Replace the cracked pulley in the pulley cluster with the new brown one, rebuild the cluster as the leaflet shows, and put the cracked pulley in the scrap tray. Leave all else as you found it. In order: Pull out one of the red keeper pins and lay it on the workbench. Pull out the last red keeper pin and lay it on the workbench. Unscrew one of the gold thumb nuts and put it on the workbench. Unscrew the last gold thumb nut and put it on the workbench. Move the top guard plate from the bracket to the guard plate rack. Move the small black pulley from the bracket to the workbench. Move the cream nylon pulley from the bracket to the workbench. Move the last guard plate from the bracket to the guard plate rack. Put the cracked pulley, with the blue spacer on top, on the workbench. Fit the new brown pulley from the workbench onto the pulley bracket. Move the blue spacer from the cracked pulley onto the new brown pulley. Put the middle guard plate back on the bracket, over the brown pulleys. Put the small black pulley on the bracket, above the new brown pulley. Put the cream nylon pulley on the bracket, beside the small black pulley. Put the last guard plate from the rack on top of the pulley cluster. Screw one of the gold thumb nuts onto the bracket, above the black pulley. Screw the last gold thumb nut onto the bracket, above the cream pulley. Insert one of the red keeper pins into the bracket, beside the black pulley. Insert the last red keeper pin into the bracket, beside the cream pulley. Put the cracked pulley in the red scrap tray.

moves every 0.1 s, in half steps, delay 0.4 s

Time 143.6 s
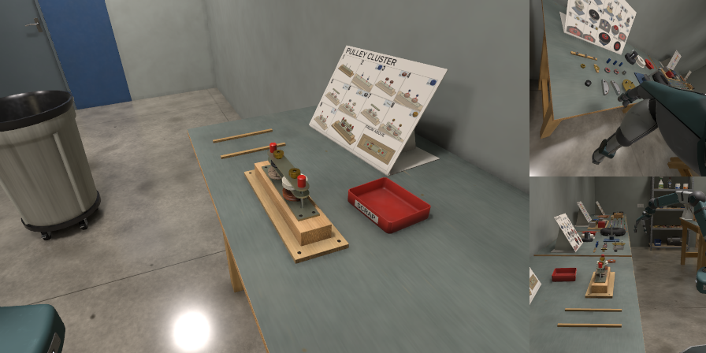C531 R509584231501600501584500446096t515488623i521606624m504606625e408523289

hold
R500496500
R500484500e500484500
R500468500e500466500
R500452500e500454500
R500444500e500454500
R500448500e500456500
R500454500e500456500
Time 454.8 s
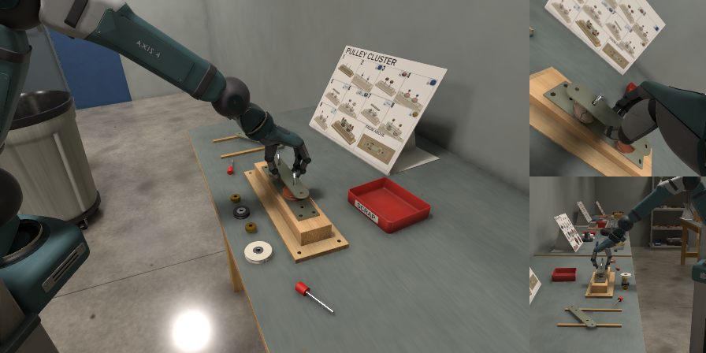C531 R505601425500600502595500532028t515526624i521569625m505570625e410499387

R500492500
R500492500
R500492500
R500492500
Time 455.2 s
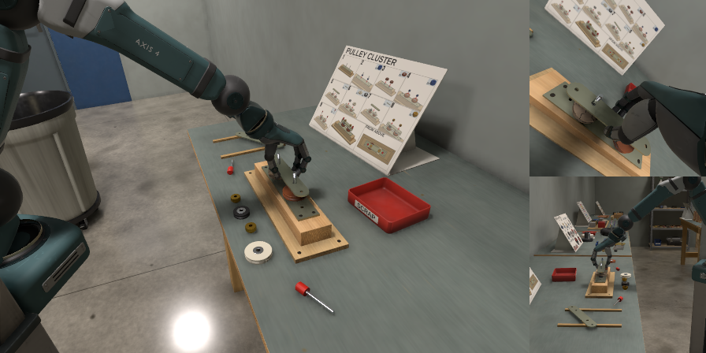C531 R505600425500600502595500532028t515526624i521569625m505569625e410498387

R500492500
R500494500
hold
hold
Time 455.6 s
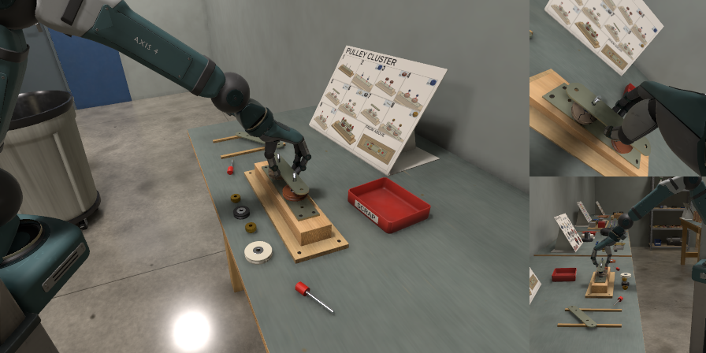C531 R505598425500600502595500532028t515526624i521569625m505569625e409498386

hold
R500498500
R500494500
R500490500
R500490500
R500490500
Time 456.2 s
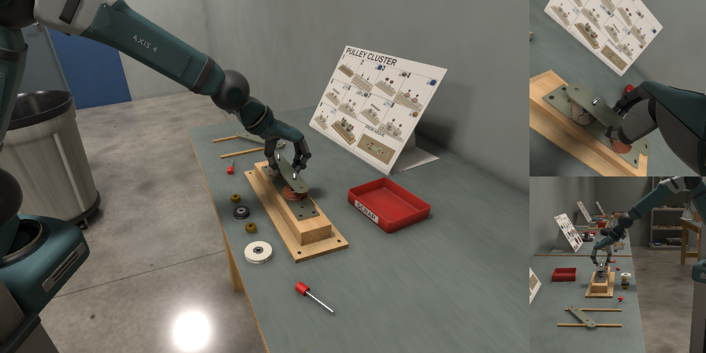C531 R505597425500600502595500532028t515526624i521569625m505569625e409498386

R500488500
R500488500
R500490500t503522493
R500490500
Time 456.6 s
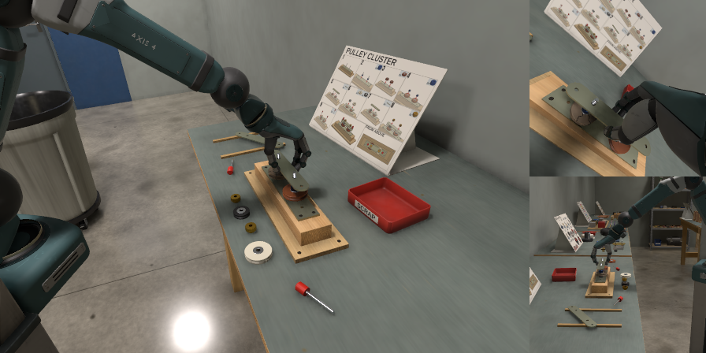C531 R505596425500600502595500532028t515526624i521569625m505569625e408498386

R500490500
R500490500
R501490502
R501488502
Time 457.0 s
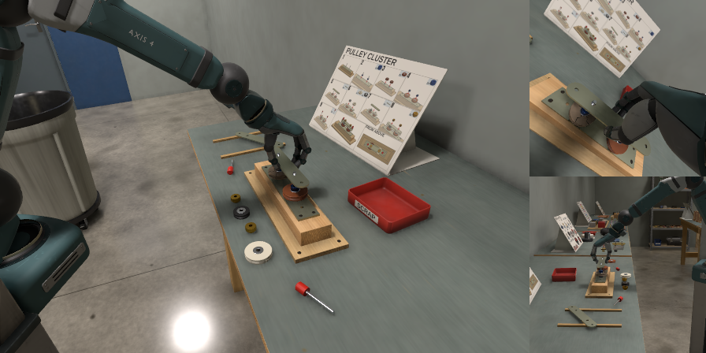C531 R505594425500600502595500532028t515526624i521569625m505569625e407497386

R500488500
R500488500
R500488500
R500488500
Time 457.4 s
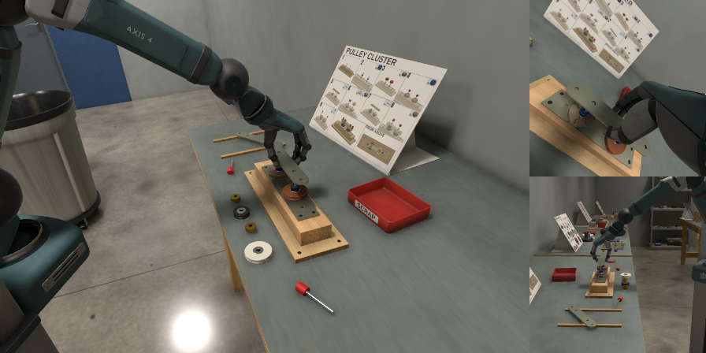C531 R505592425500600502595499532028t516525624i521569625m505569625e407497385

R500486500
R502486499
hold
R499496498
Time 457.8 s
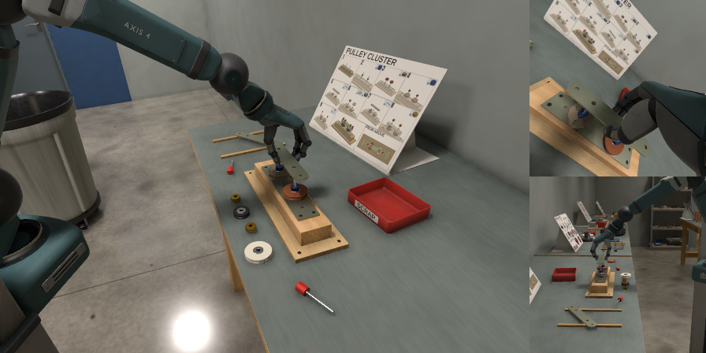C531 R505590425500600502595500532028t516525624i521569625m505569625e406496385

hold
hold
R495496516500496500500
R490494535500492500500
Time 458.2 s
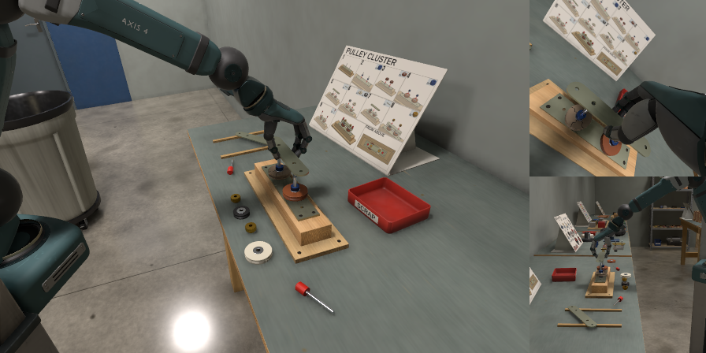C531 R506587425500600502595500532028t516525624i521569625m505569625e405496385

R487490546500490500500
R484490550501490502500
R482490554501490502500
R480494559500488500500
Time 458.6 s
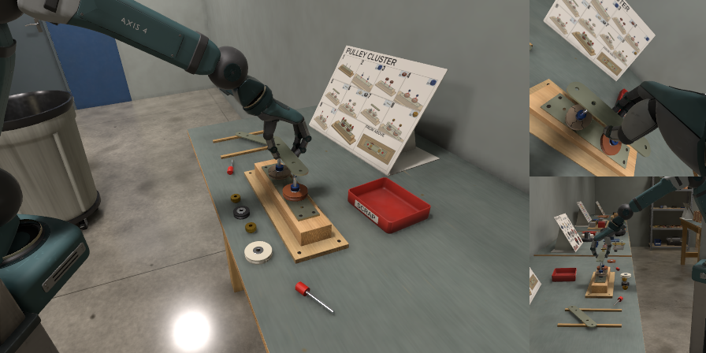C531 R505587426500600502595500533028t516525624i521569625m505569625e405496385

R477498561500486500500
R474500565500486500500
R470502569500484500500
R470504574500484500500
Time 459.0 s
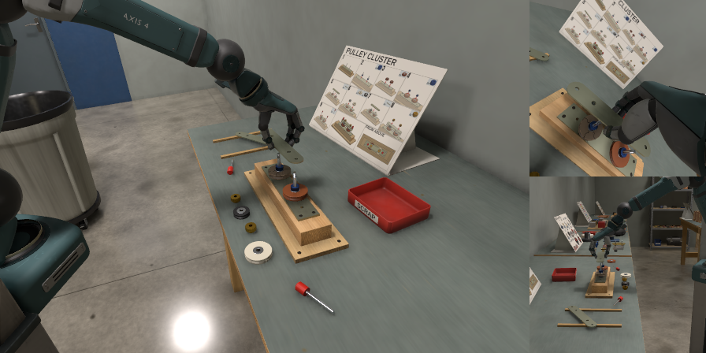C531 R502585436499600502592500539028t516525624i521569625m505569625e404496387

R470504574500484500500
R470506574500484500500
R470504578500484500500
R471506580500484500500
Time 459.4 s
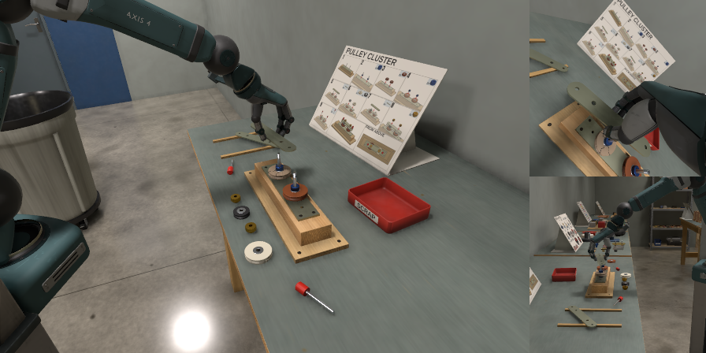C531 R497585449499600501588500548028t516525624i521569625m505569625e404497391

R469508581500484500500
R467510577500484500500
R467514576502484499500
R468522575502486499500
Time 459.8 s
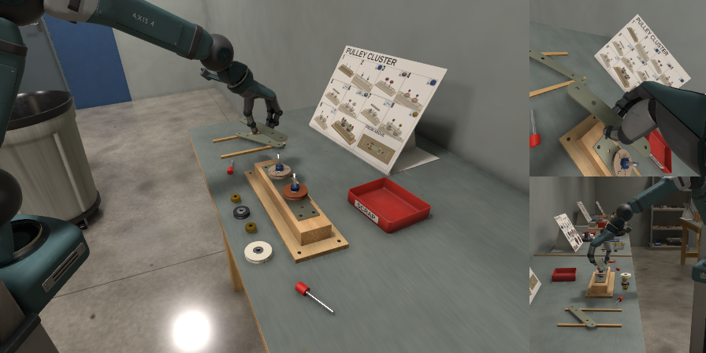C531 R491586464499600500581500558028t516525624i521569625m505569625e404498396

R468530575502486499500
R470534574500488500500
R468534570500488500500
R467530569500488500500t501522493m499491497
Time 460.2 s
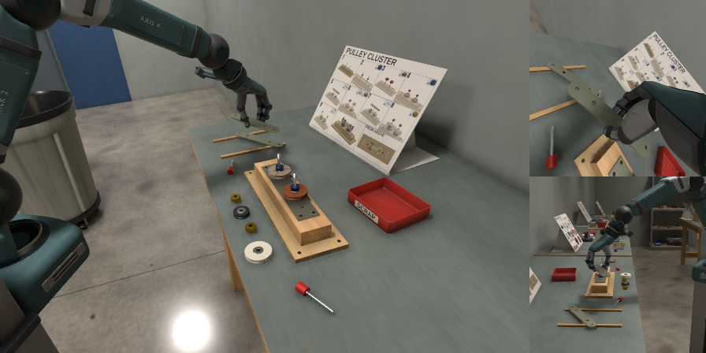C531 R485588479500600500574501567028t516525624i521569625m505569625e406501403

R467528564502488499500
R468528561502490499500
R468528559500490500500
R472530557500492500500
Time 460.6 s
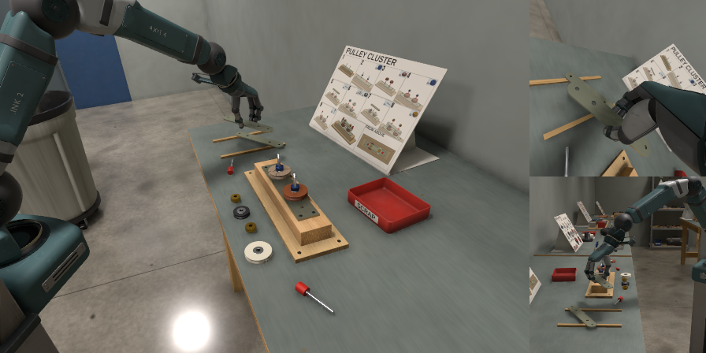C531 R479595494500600499568501574028t516525624i521569625m505569625e408506411

R476536548502492499500
R482542537502494499500
R489546525
R495550512
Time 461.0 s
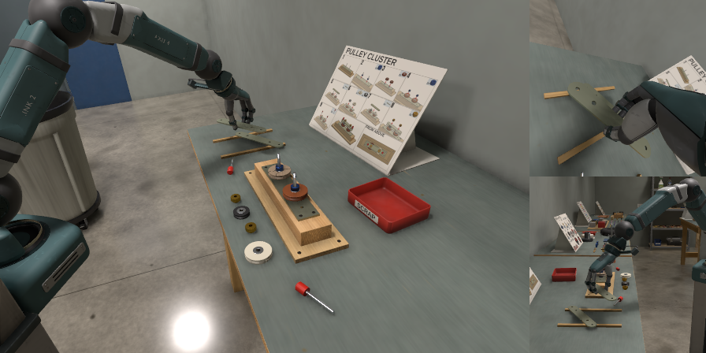C531 R472602508500600499561501579028t516525624i521568625m503568625e408513421

R498550505
R498544501500500500500
R500528500
Rt500522493m501492497
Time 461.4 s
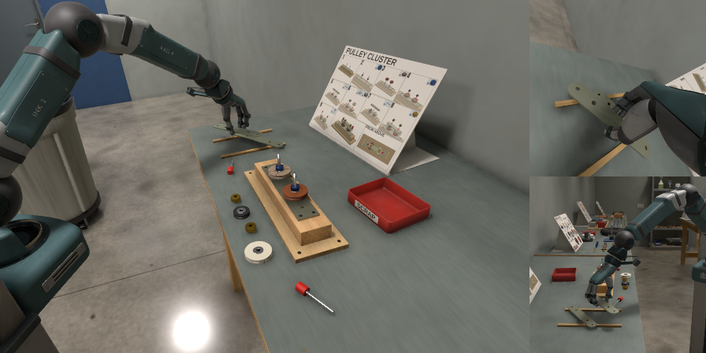C531 R469609515500600500558500581028t516525624i521568625m503568625e409517425

hold
hold
hold
R500500500
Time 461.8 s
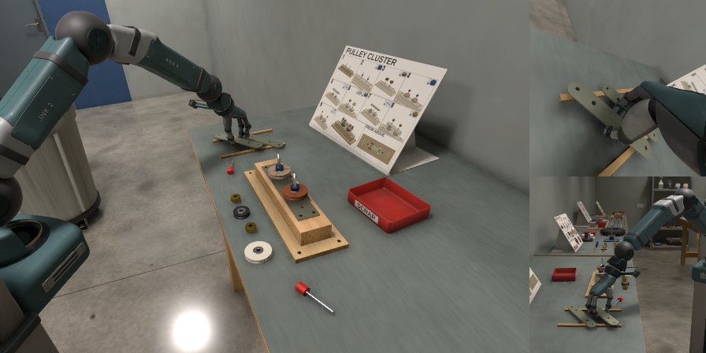C531 R469618515500600500558500582028t516525624i521568625m503568625e411521428

R500502500
R500504500
R501504502
R501504502
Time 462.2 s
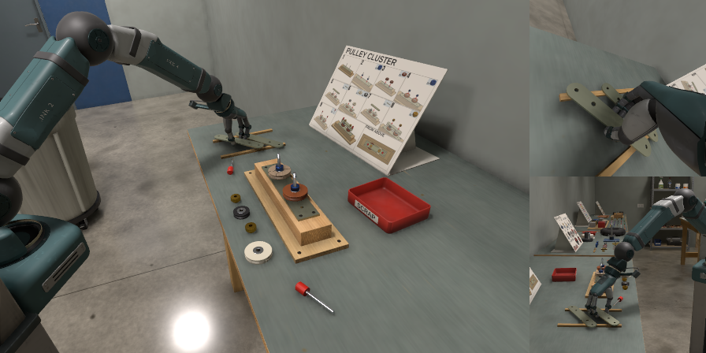C531 R469618515500600500558500582028t515525624i521568625m504568625e411521428

R500504500i500485496
R500504500
R500504500
R500504500
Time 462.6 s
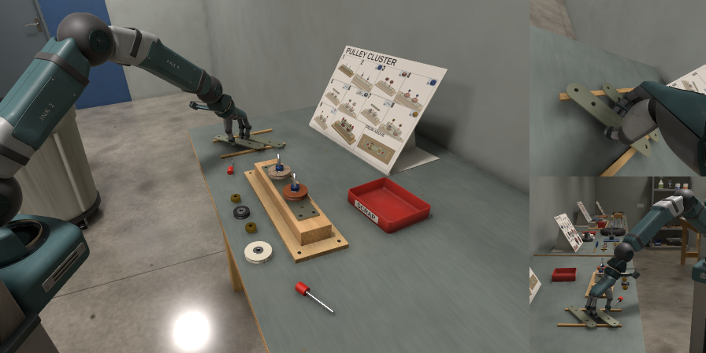C531 R469619516500600500558500582028t515525624i521568625m504568625e411521428

R500504500
R500504500
R500504500
R500504500
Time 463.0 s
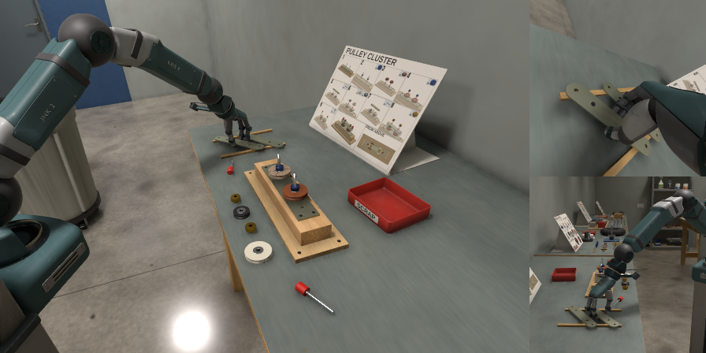C531 R469620516500600500558500582028t515525624i521568625m504569625e412522428

hold
R500500500
hold
hold
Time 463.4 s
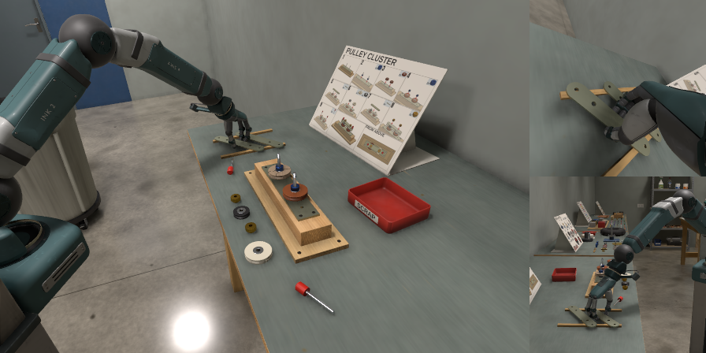C531 R469621516500600500558500581028t515525624i521568625m504568625e412522428

Rt503523493
hold
hold
Rt501513497i500492498m500495499
Rt500501500i500499500m500499500
Rt500498500i500502500m500502500
Rt500496500i500504500m500504500
Rt500493500i500508500m500508500
Rt500493500i500508500m500508500
Rt500496500i499505500m500507500
Rt500499500m500503500
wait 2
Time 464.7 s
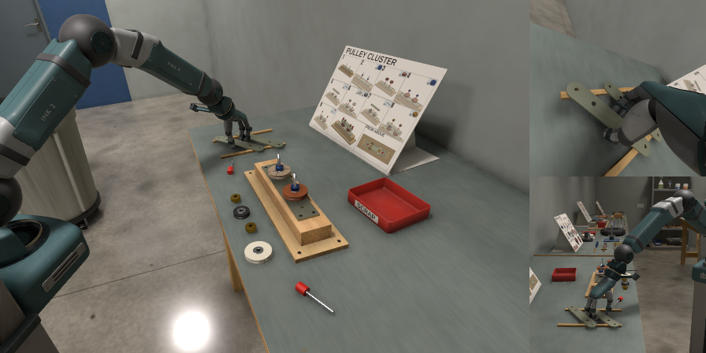C531 R469621516500600500558500582040t515519624i522574626m504574625e412522428

R500482500t500499500
R501462497m501501500
R501446497m501500500
R503442496m500499500
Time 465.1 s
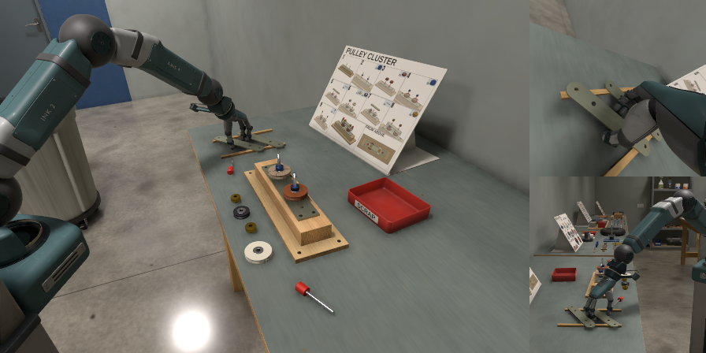C531 R469621516500600500558500582046t515516624i521577625m504578625e412522428

R508444486500502500500
R514450472500506500500
R519458455500508500500
R522466444500508500500
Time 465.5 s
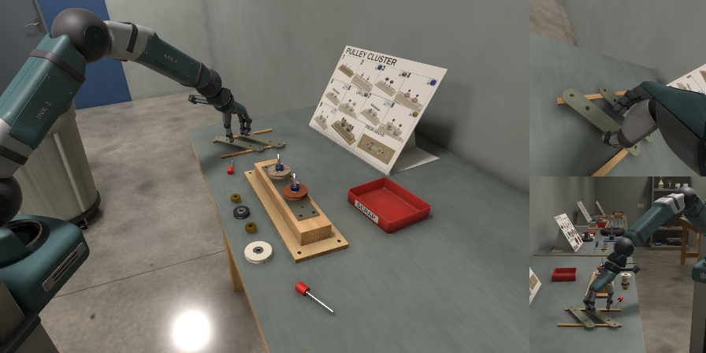C531 R469613515500600500558500581047t515516624i521577625m505579625e410519426

R528468434500510500500
R530466431498512501500
R534462429498512501500
R533462427498512501500
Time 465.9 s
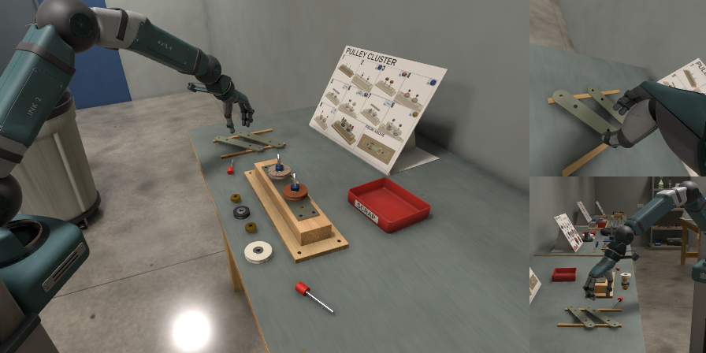C531 R472603509500600501561499579047t515516624i521577625m504578625e409513421

R532462425500514500500
R531462423500514500500
R531462423500514500500
R530466422498514501500
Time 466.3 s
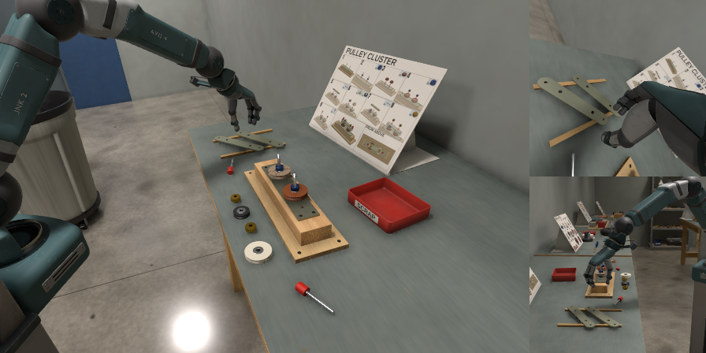C531 R479595493500600500568500573047t515516624i521577625m504578625e407505410

R532474418498514501500
R536480416498516501500
R536490416500516500500
R536496416500516500500
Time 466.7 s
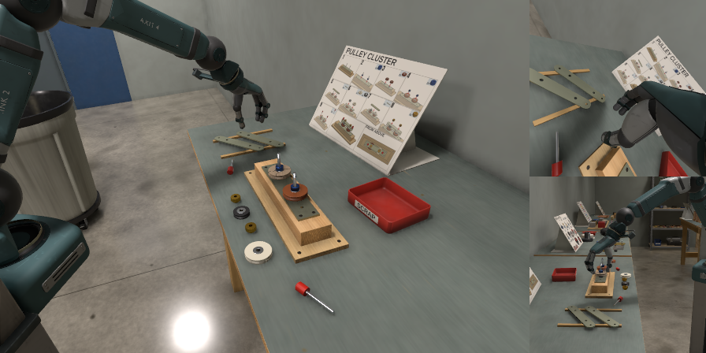C531 R484588479500600501575499566047t515516624i521577625m504578625e405501404

R534498417500516500500
R533496420498516501500
R530496426500514500500
R526502428500514500500
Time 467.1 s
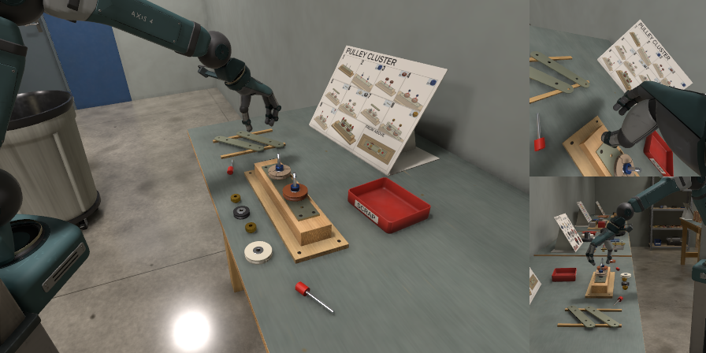C531 R491585463500600501582500558047t515516624i521577625m504578625e404498396

R524510432500512500500
R523518442500510500500
R517536461500508500500
R512550480
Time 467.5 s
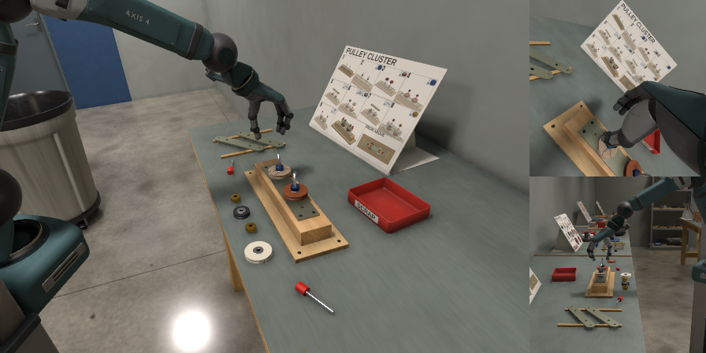C531 R497584447500600501588500548047t515516624i521577625m504578625e403496391

R508554493
R502548499
R500528500
R500510500
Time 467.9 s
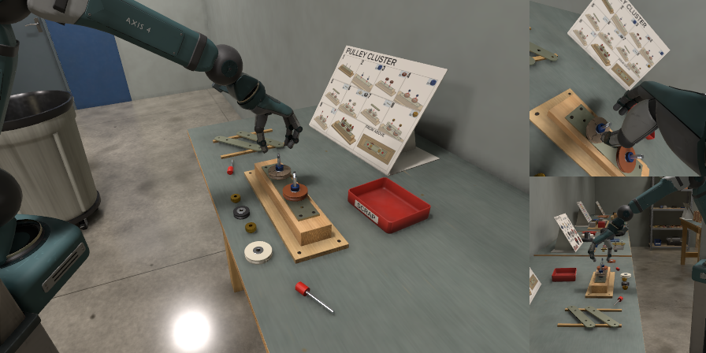C531 R501589438500600501591500542047t515516624i521577625m504578625e405496388

hold
hold
Rt500488500i500512500m500512500
Rt500486500i500515500m500515500
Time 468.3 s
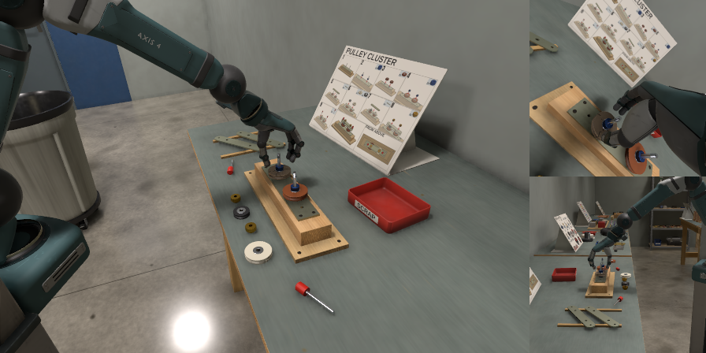C531 R502597437500600500591500542047t515516624i521577625m504578625e409499390

hold
hold
hold
hold
R500502500
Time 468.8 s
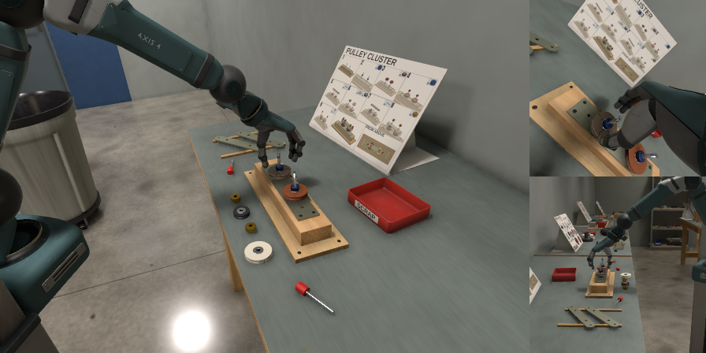C531 R502597437500600500591500542065t515507624i521587626m504587625e409499390

R500506500
R500510500
R499512498
R499514498
R498518501
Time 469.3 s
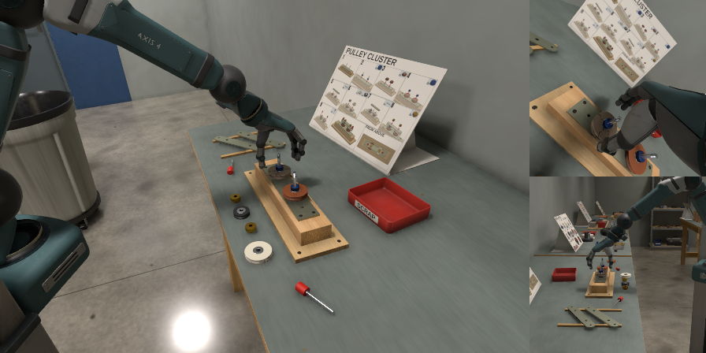C531 R502597437500600500591500542076t515502624i521592625m504592625e409499390

R500518500
R502516499
R501514497
R499514498
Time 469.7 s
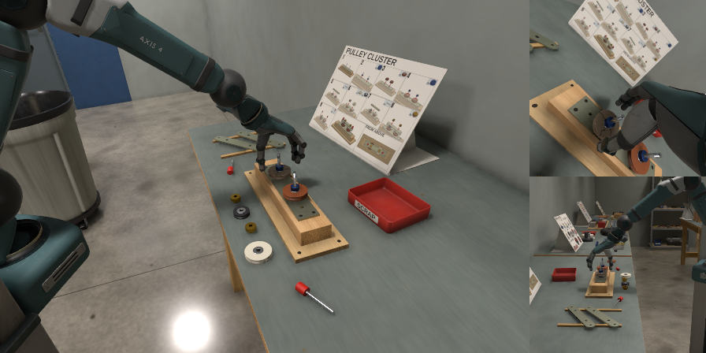C531 R502600437500600500591500542076t515502624i521592625m504592625e410499390

R499510498
hold
hold
hold
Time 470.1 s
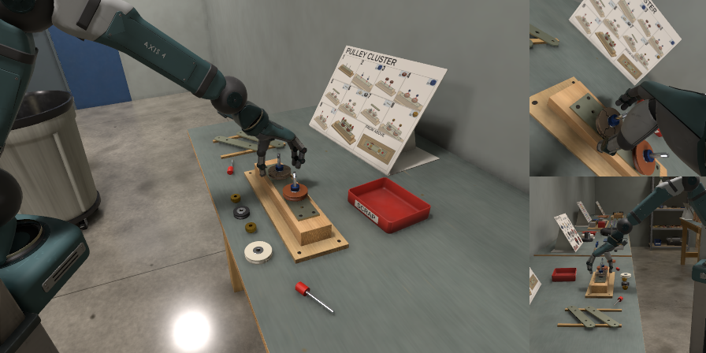C531 R502603437500600500591500542076t515502624i521592625m504592625e411500391

Rt500506500i500496500m500495500
hold
Rt500506500i500496500m500495500
Rt500505500i500496500m500495500
Rt500505500i500496500m500495500
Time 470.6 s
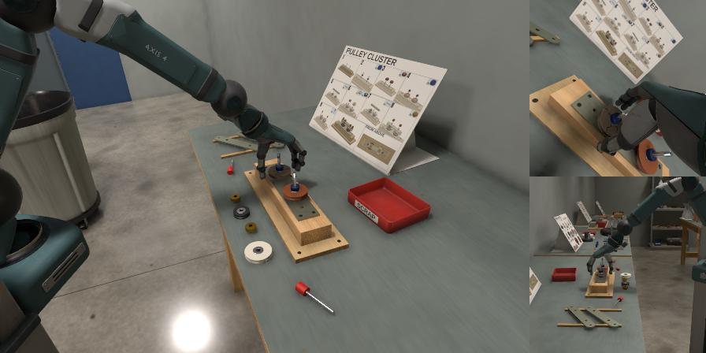C531 R501605437500600500591500542075t515502624i521592625m504592625e412500391

Rt500505500i500495500m500495500
Rt500505500i500495500m500495500
Rt500504500i500495500m500495500
Rt500504500i500495500m500495500
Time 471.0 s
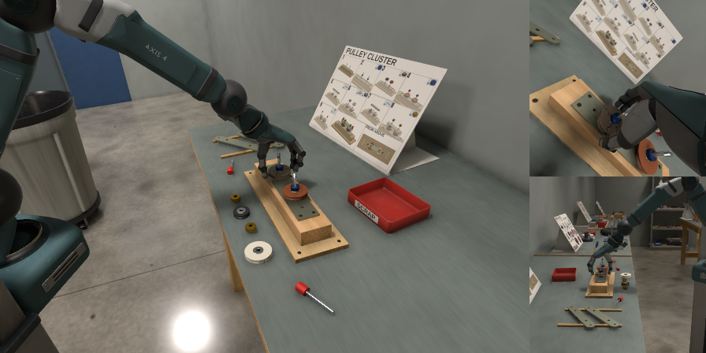C531 R501605437500600500591500542062t515509624i521586625m504586625e412500391

Rt500499500i501500500m500498500
Rt501505500i500497500
Rt501511499i500494499m500498499
Rt501516498i500491499m500496499
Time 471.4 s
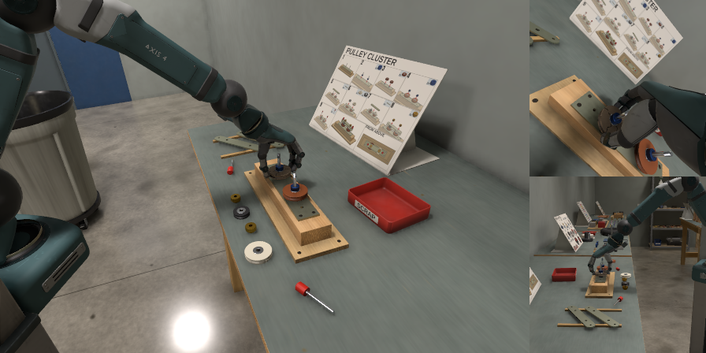C531 R501605437500600500591500542052t515513624i521581626m504580625e412500391

hold
Rt501515498i500490499m500494499
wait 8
R498496501
R498492501
R499490498
R499488498
R500488500
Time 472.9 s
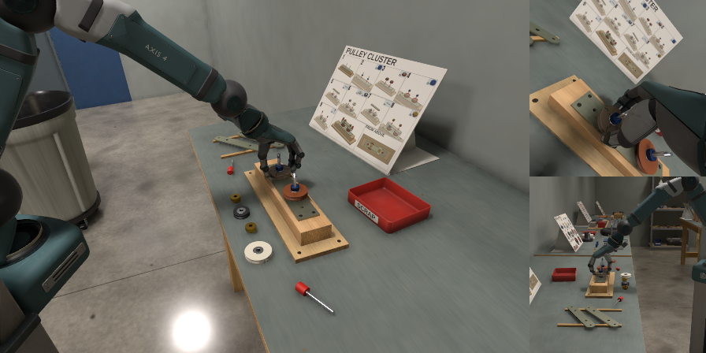C531 R501605437500600500591500542050t515515624i521580625m504579625e412500391

R500488500
R500488500
R500486500
R502486499
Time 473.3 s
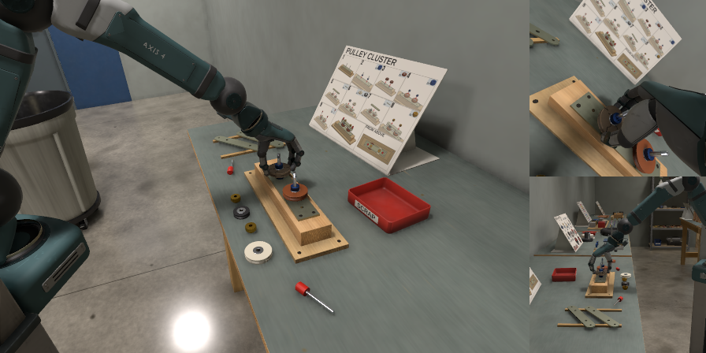C531 R501603437500600500591500542050t515515624i521580625m504579625e411500391

R500488500
R500488500
R498488501
R498488501
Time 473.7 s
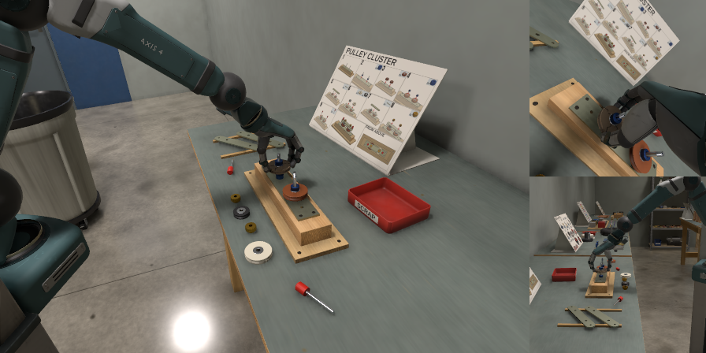C531 R501600437500600500591500542050t515515624i521580625m504579625e410499390

R500488500
R500486500
R500486500
R500488500
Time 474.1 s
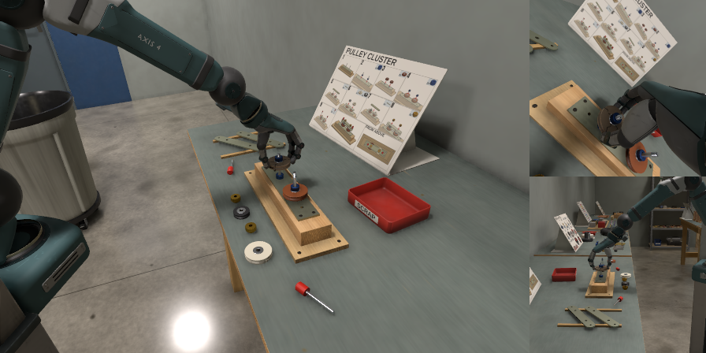C531 R501598437500600500591500542050t515515624i521580625m504579625e409499390

R500488500
R500488500
R500486500
R500486500
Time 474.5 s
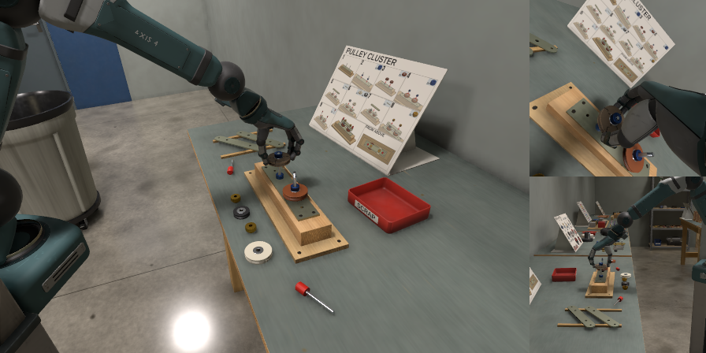C531 R501595437500600500591500542050t515515624i521580625m504579625e408498389

R498488501
R498488501
R498488501
R500488500
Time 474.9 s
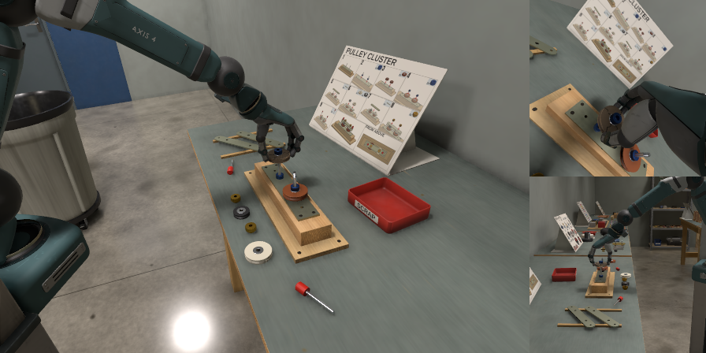C531 R501593437500600500591500542050t515515624i521580625m504579625e407497389

R500490500
R500490500
R500488500
R500486500
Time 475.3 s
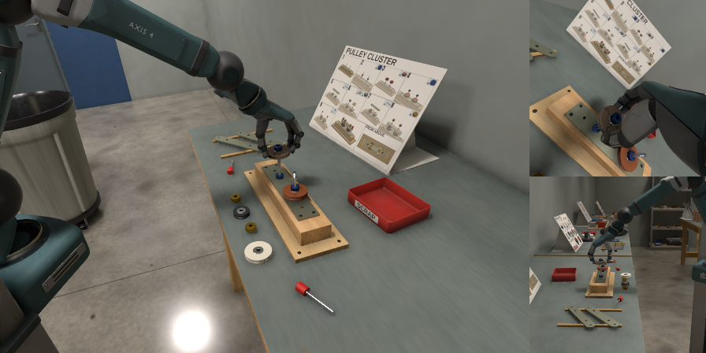C531 R501590437500600500591500542050t515515624i521580625m504579625e406497388

R500486500
R500490500
hold
hold
